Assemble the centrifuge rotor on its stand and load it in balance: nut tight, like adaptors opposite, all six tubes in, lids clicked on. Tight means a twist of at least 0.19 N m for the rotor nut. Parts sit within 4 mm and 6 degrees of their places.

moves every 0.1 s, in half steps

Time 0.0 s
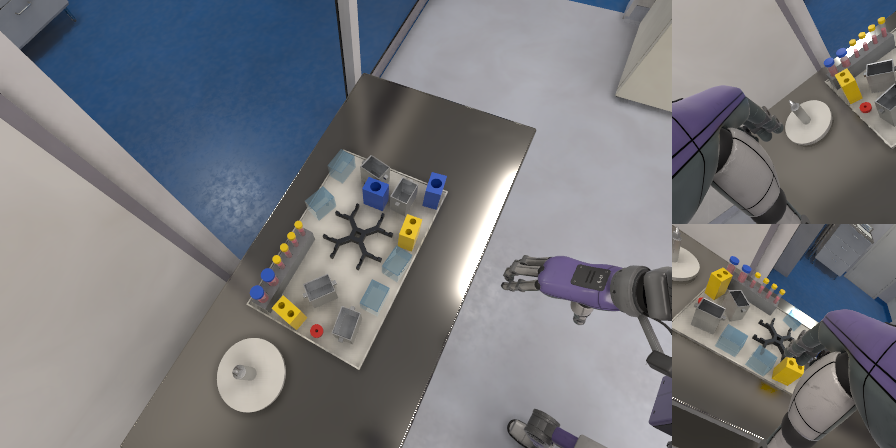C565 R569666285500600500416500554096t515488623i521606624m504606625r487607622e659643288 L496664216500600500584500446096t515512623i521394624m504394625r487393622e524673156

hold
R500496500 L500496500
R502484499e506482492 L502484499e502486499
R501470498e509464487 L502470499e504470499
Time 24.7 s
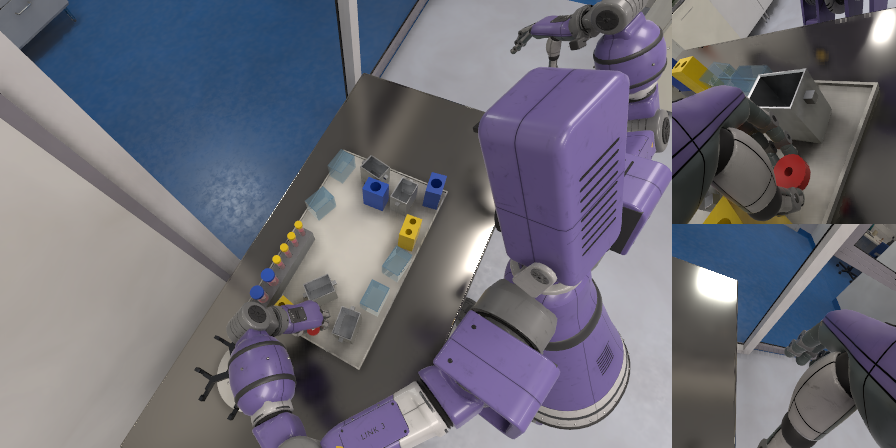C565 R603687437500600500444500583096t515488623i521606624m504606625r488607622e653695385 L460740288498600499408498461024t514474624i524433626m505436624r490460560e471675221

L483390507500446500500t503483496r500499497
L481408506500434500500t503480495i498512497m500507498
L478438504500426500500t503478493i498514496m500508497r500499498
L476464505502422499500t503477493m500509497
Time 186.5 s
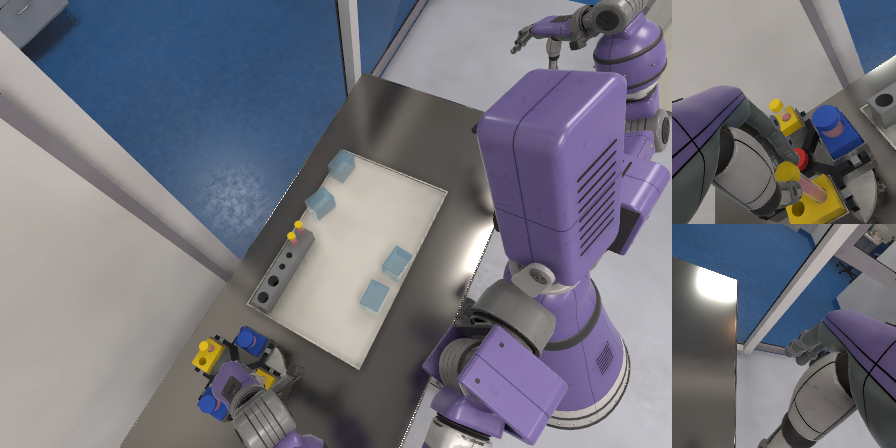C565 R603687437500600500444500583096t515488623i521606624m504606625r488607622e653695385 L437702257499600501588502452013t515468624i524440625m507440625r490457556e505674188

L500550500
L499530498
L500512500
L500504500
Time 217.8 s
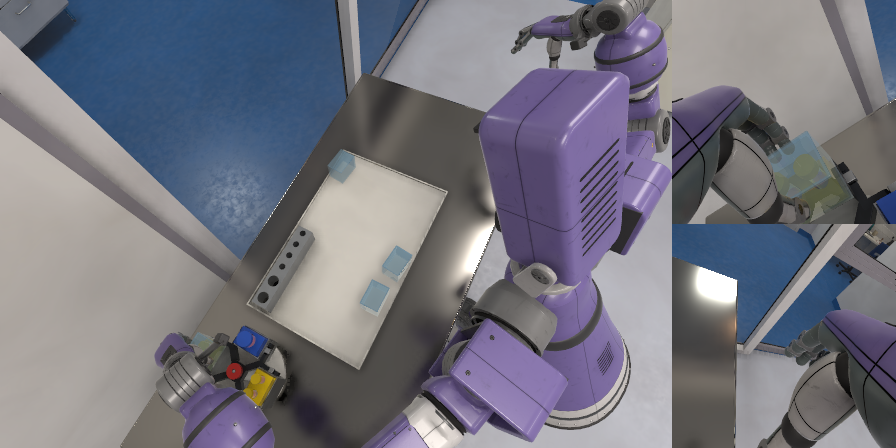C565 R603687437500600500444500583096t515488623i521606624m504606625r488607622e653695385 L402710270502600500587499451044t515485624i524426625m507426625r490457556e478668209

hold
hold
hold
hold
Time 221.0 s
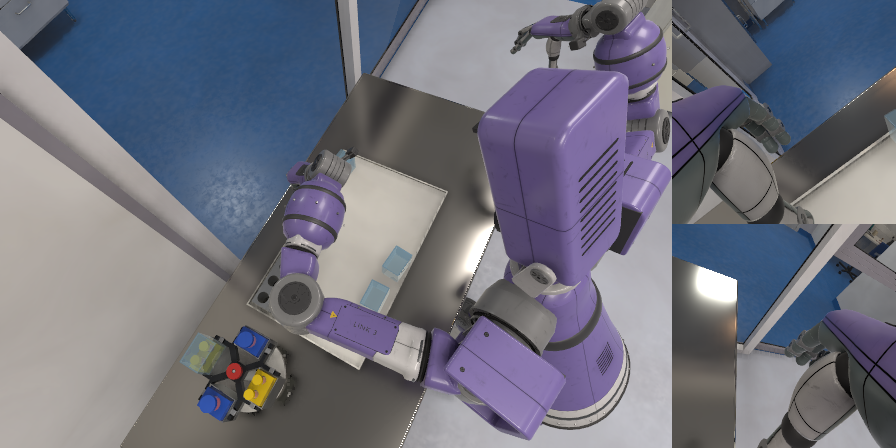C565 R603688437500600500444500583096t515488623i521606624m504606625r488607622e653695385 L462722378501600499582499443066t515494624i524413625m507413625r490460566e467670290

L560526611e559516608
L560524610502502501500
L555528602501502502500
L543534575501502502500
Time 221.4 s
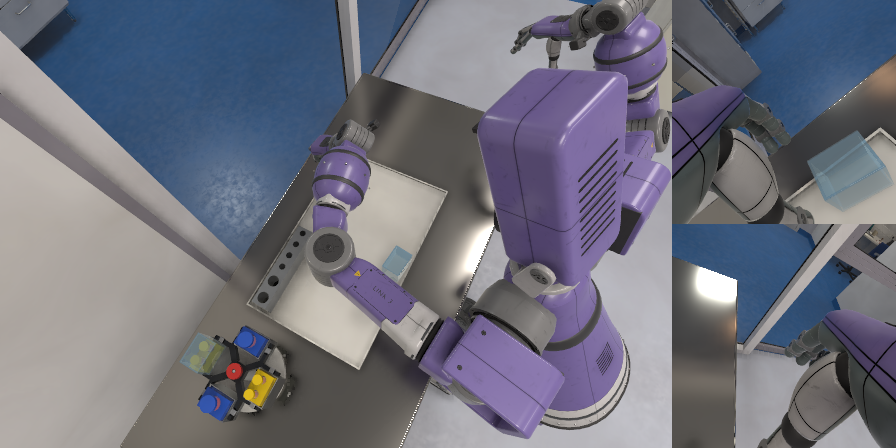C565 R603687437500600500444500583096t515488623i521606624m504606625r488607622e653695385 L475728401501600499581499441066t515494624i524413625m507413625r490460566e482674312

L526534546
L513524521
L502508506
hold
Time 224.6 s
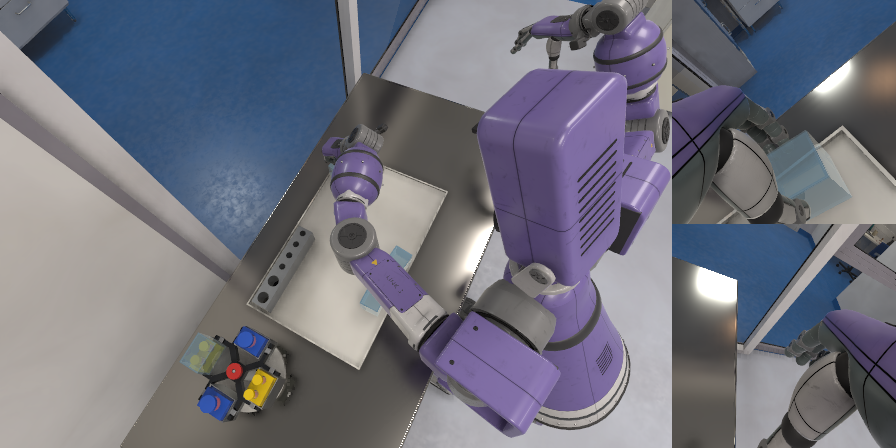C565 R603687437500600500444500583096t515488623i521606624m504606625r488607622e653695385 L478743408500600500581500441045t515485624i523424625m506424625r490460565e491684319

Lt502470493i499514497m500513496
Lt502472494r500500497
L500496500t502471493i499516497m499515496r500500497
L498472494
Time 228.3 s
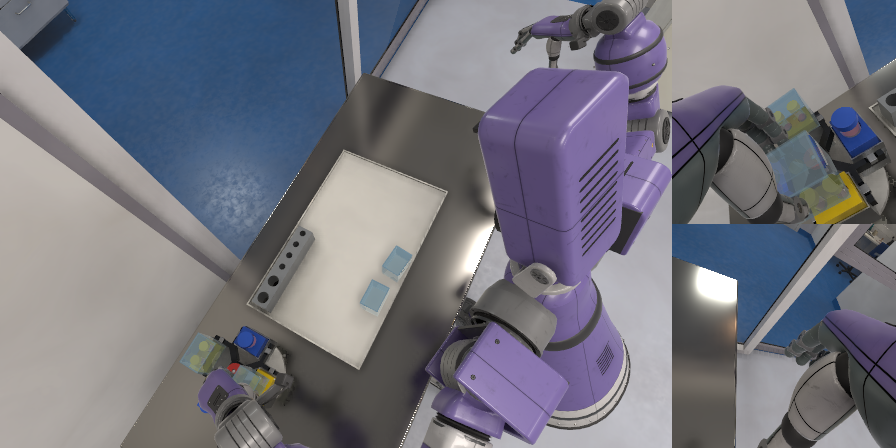C565 R603687437500600500444500583096t515488623i521606624m504606625r488607622e653695385 L434693252500600500588500452044t515484624i523425625m506425625r490457556e503671189

L501506502502498499500
L501510504501498498500
L499512504501496496500
L497514505
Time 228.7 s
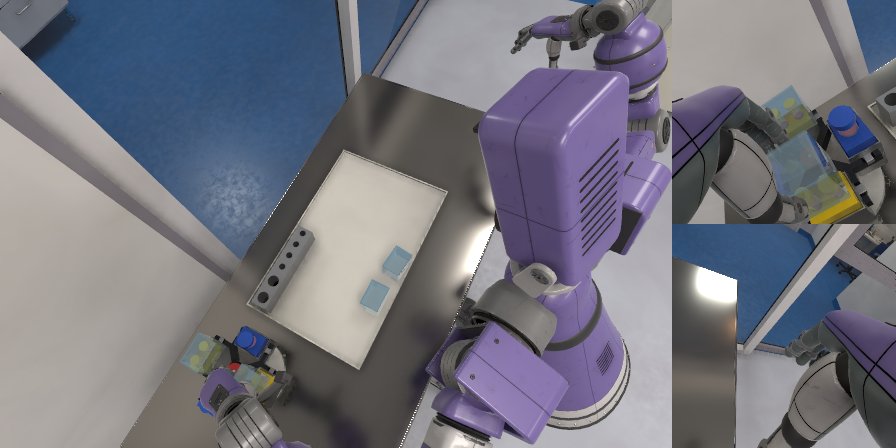C565 R603687437500600500444500583096t515488623i521606624m504606625r488607622e653695385 L434696253502600500589498454044t515484624i523425625m506425625r490457556e503671189

L499524504
L502536501
L502540501
L502538501
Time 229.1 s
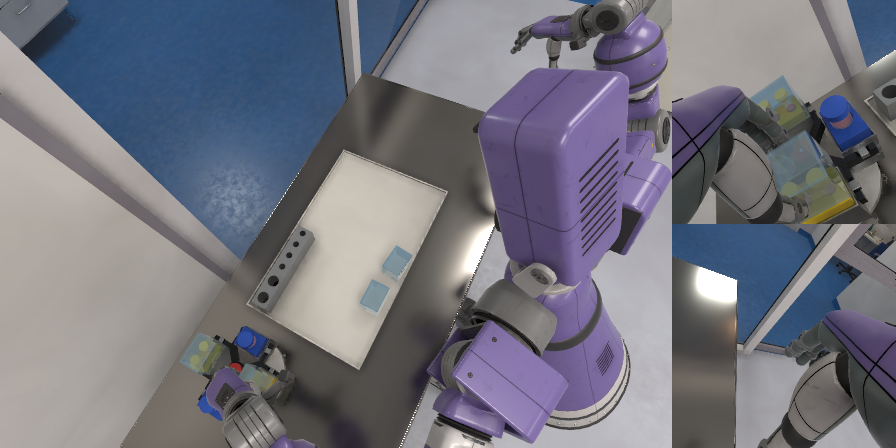C565 R603687437500600500444500583096t515488623i521606624m504606625r488607622e653695385 L435703254502600500589498454044t515484624i523425625m506425625r490457556e504670188

L501524502
L500508500
hold
hold
L499500498
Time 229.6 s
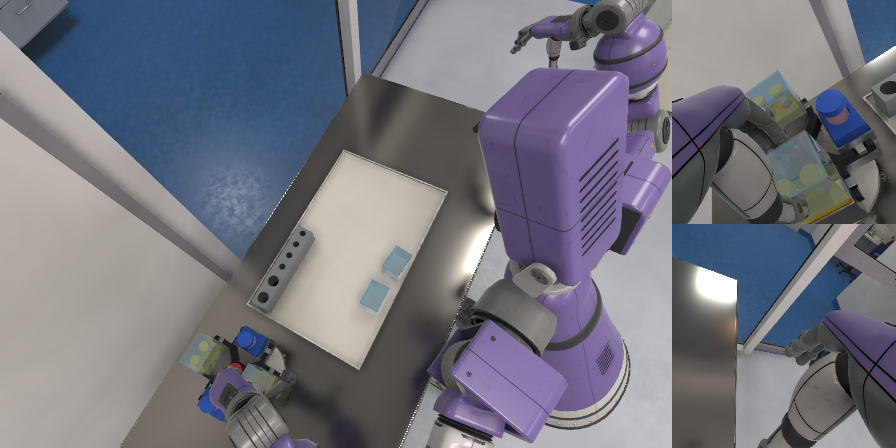C565 R603687437500600500444500583096t515488623i521606624m504606625r488607622e653695385 L435705254502600500589498454044t515484624i523425625m506425625r490457556e505670188

L497502497
L497506497
L499510498
L502510499
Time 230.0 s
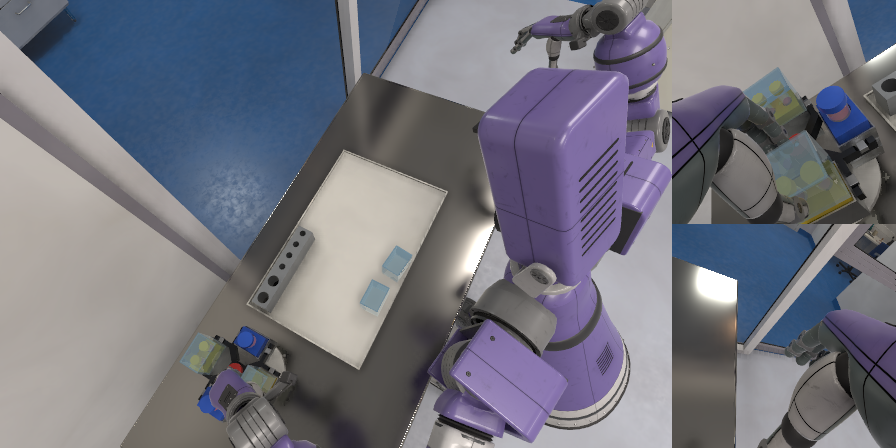C565 R603687437500600500444500583096t515488623i521606624m504606625r488607622e653695385 L434707253502600500589498454044t515484624i523425625m506425625r490457556e505670188

L502510499
L500510500
L500510500
L500508500
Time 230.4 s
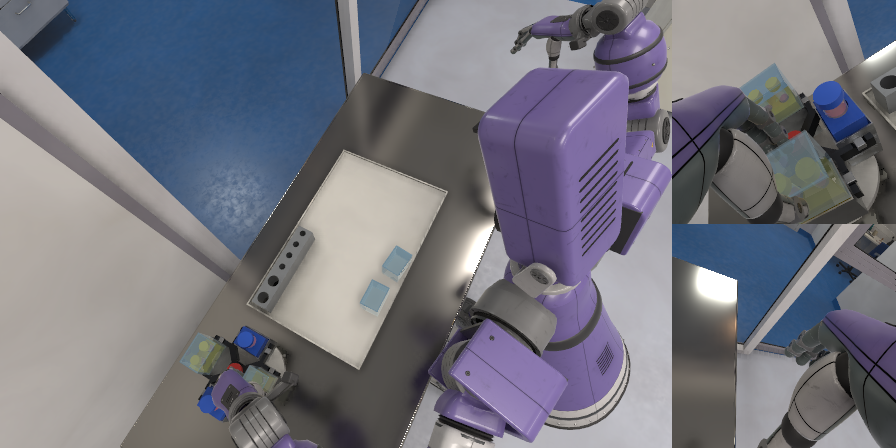C565 R603687437500600500444500583096t515488623i521606624m504606625r488607622e653695385 L434709253502600500589498454044t515484624i523425625m506425625r490457556e506670187

L499508498
L501510498
L501512498
L502512499
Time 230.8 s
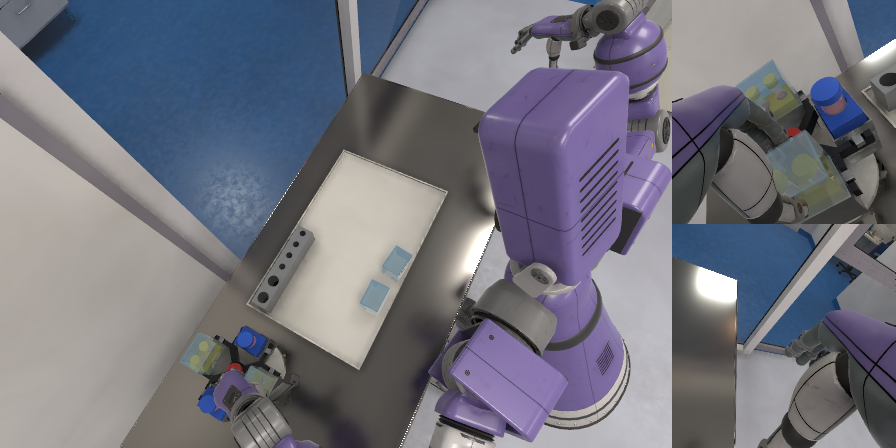C565 R603687437500600500444500583096t515488623i521606624m504606625r488607622e653695385 L435710253502600501589499454044t515484624i523425625m506424625r490457556e506670187

L499514498
L500500500500500500500
L499498498499500498500
hold
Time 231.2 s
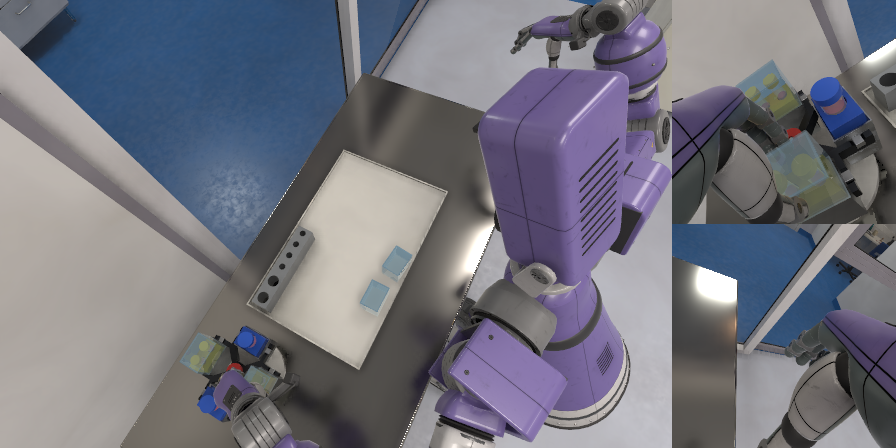C565 R603688437500600500444500583096t515488623i521606624m504606625r488607622e653695385 L434710253502600501589499454044t515484624i523425625m506425625r490457556e506670187

Lt503471493i499515497
hold
hold
hold
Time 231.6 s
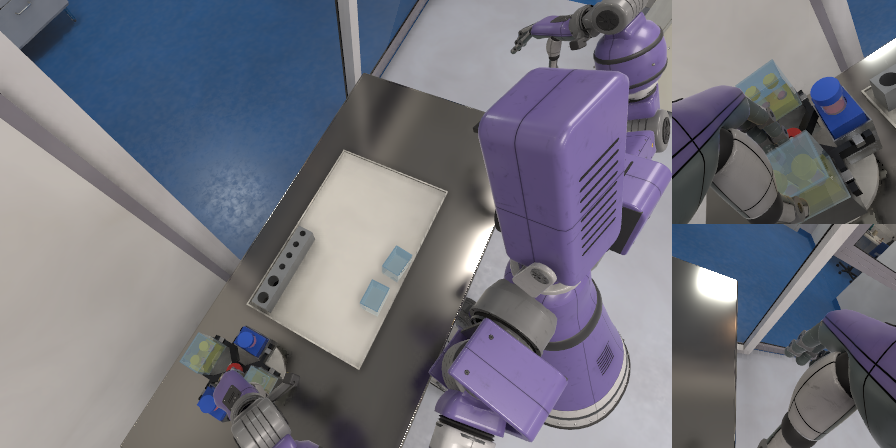C565 R603687437500600500444500583096t515488623i521606624m504606625r488607622e653695385 L434710253502600500589498454044t515484624i524425625m506424625r490457556e506670187

hold
Lt502476495i499512498m500511497
L499500498t501491499i500505499m500504499
L499498498t500501500i500499500m500499500
L502494499t500501500i500499500
L506470505499502498500t500501500i500498500m500499500
L517446516499508498500t500502500i500498500m500498500
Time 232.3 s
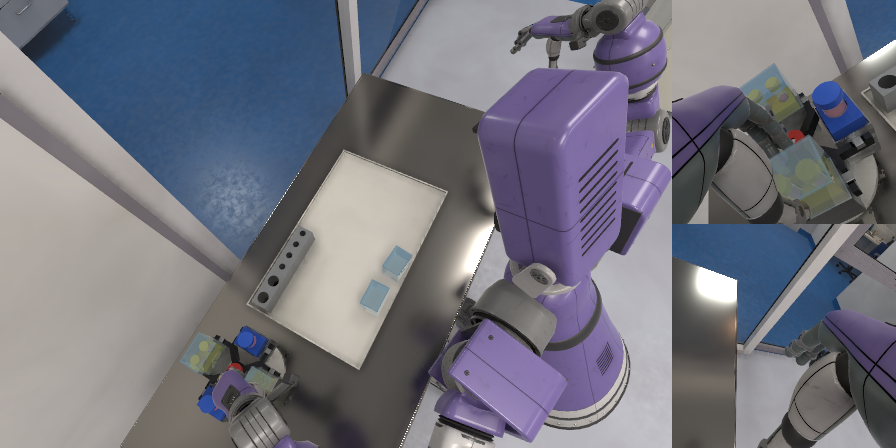C565 R603687437500600500444500583096t515488623i521606624m504606625r488607622e653695385 L435706253503600500588497453049t515486624i524422625m506422625r490457556e506670187

L543446539502524499500t500505500i500495500m500495500r500500501
L568464559504540499500t500509500i500490500m500490500r500502505
L584498573503556497500t500512500i500486500m500486500r500501505e498506501
L592530579503566497500t500513500i500485500m500485500r500501505e496510501
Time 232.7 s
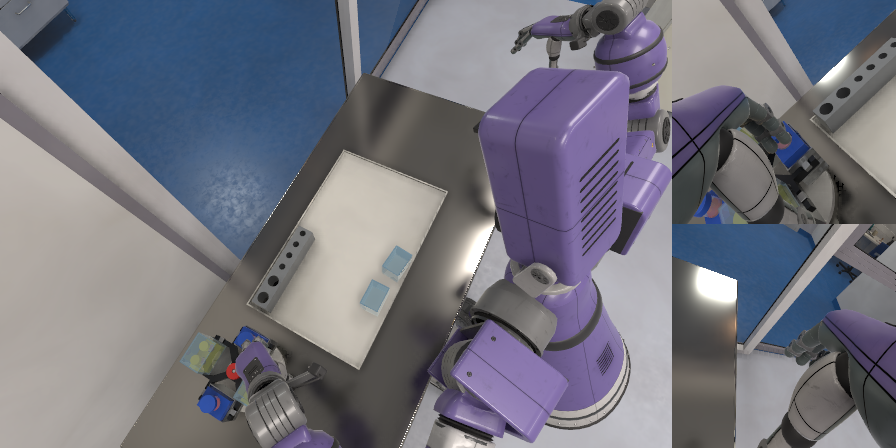C565 R603687437500600500444500583096t515488623i521606624m504606625r488607622e653695385 L448701264504600501573498432068t515495625i524412625m506412626r490459560e505670188

L595548580505574494500r500501505e490508503
L594554578506578492500r500501505e476502511
L595556580504580493500
L591554581504580493500
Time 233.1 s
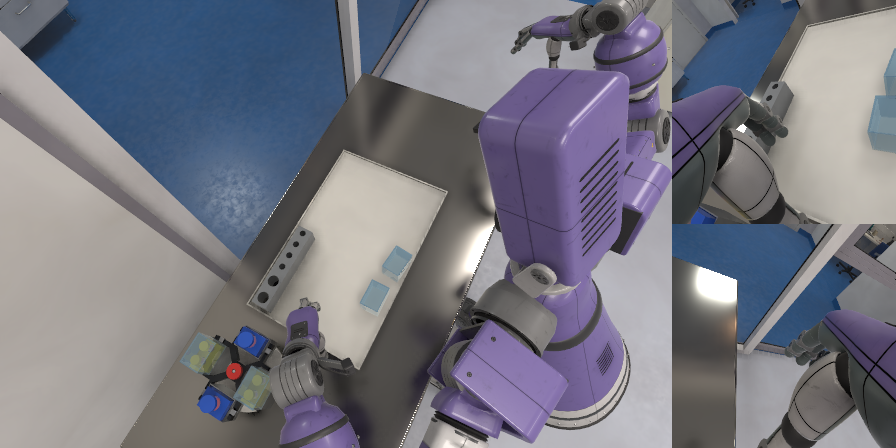C565 R603687437500600500444500583096t515488623i521606624m504606625r488607622e653695385 L471713283508600500518498402086t515504624i524402625m506402625r490459566e500671190

L592554583504578493500
L596558584502574493500
L595558580500566494500
L589558574500558494500
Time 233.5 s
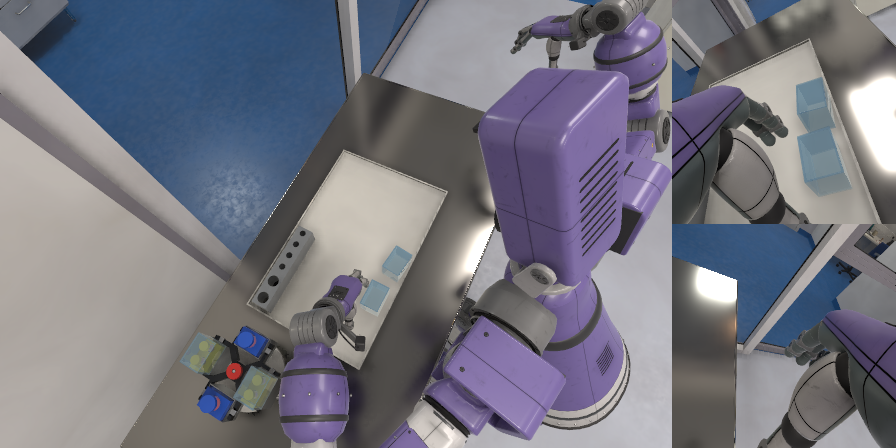C565 R603687437500600500444500583096t515488623i521606624m504606625r488607622e653695385 L491725300511599495466499406086t515504624i524402625m506402625r490459566e482670205

L567554555501540496500
L546548536501526498500e459508558
L522526517
L508508506502502499500
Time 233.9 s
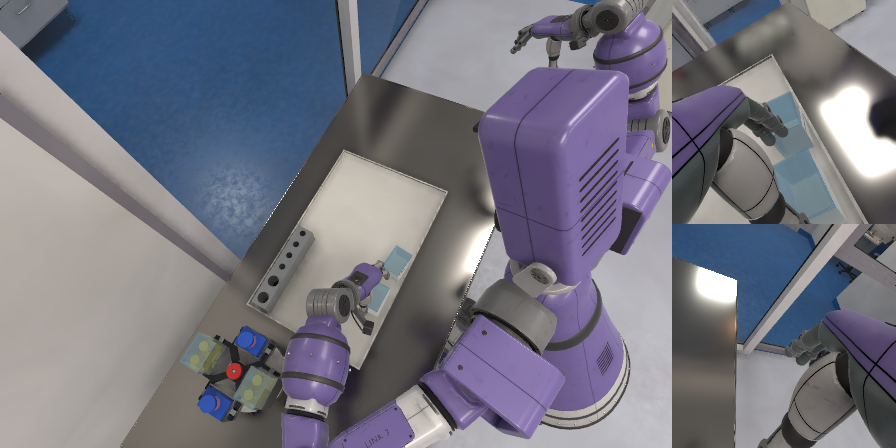C565 R603687437500600500444500583096t515488623i521606624m504606625r488607622e653695385 L499733307512599493451500413086t515504624i524402625m506402625r490459566e472671218

L502502499
hold
L498504501
L498520501
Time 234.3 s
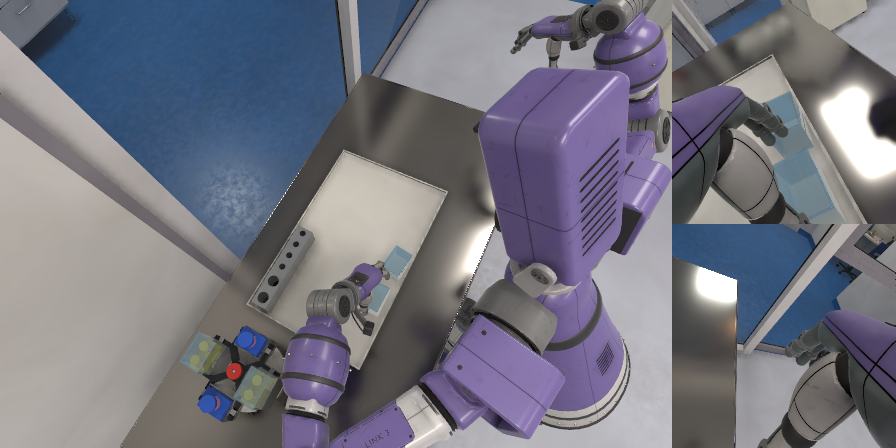C565 R603687437500600500444500583096t515488623i521606624m504606625r488607622e653695385 L499733307512599493451500413086t515504624i524402625m506402625r490459566e472672218

L498540501
L498548501
L498542501
L498524501
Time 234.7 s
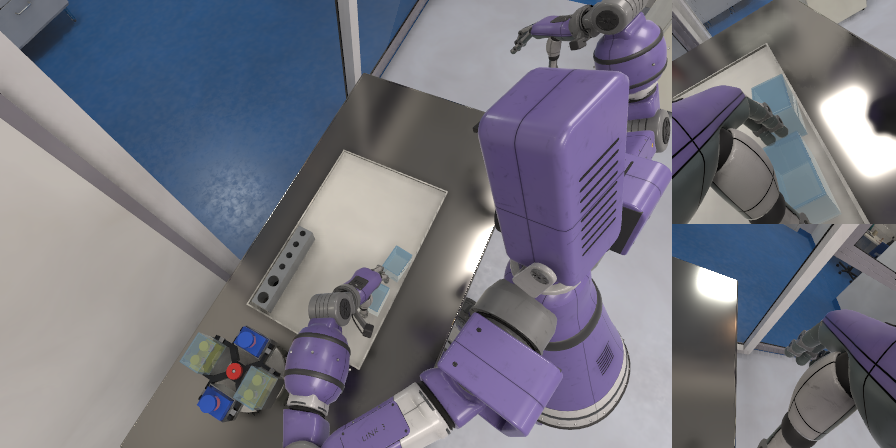C565 R603687437500600500444500583096t515488623i521606624m504606625r488607622e653695385 L499742307512599493451500413086t515504624i524402625m506402625r490459566e471674220

L500508500
hold
hold
Lt500497500i500503500m500502500
Lt500495500i500505500m500505500
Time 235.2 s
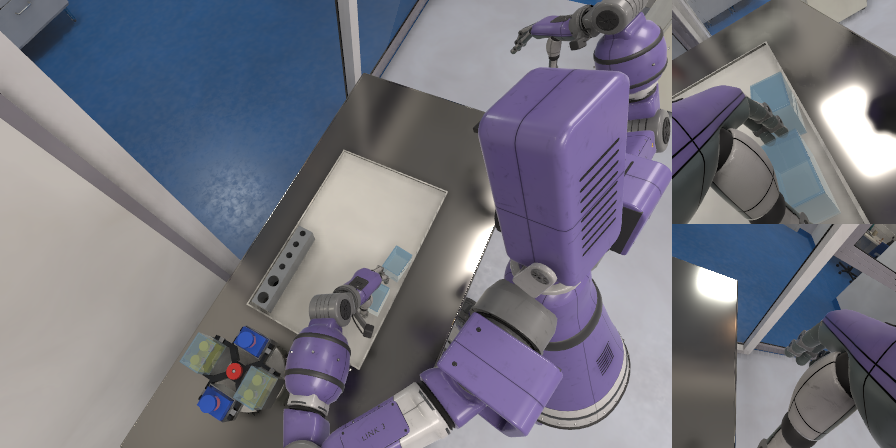C565 R603687437500600500444500583096t515488623i521606624m504606625r488607622e653695385 L499743307512599493451500413083t515502625i524404625m506403625r490459566e471675220

Li500505500
Lt500496500i500505500m500505500
Lt500496500i500505500m500505500
Lt500496500i500505500m500505500
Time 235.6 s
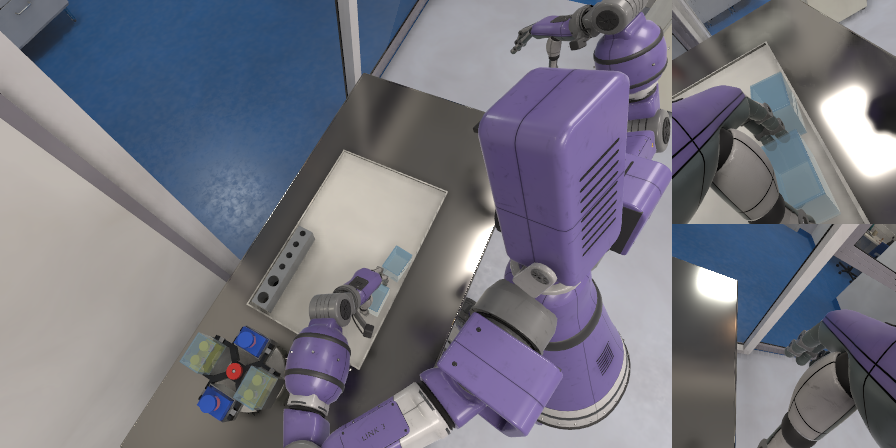C565 R603687437500600500444500583096t515488623i521606624m504606625r488607622e653695385 L499743307512599493451500413071t515497625i524411625m506410625r490459566e471675220

Lt500496500i500505500m500505500
Lt500496500i500505500m500505500
Lt500501500i499500500m500505500
Lt500490500i499504500m500504499r500500499
Lt501477499i499509500m500508499r500500497
